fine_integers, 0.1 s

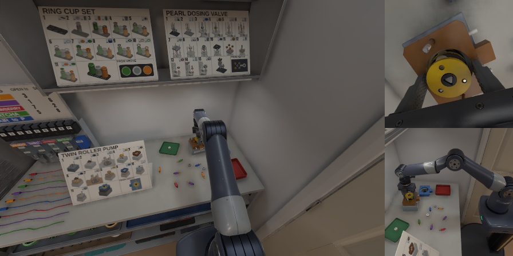R 710 -54 102, -1 0 -100, -100 7 1, 70. Base. Camera 27 136 774, 77 -16 -62, -20 -98 0
71048,-5440,10157,21313,-22965,-50,7034,0,0,0

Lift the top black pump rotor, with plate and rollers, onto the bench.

71027,-5485,10173,21342,-22945,-54,5234,1,-8,1
